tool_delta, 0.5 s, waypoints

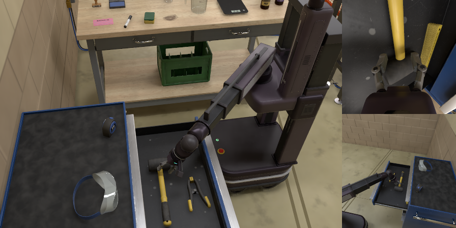R -26 1231 854, -53 84 -9, -83 -54 -12, 45. Camera 2041, 0 72 70, 100 0 0

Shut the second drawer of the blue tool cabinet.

R499422357438501500500
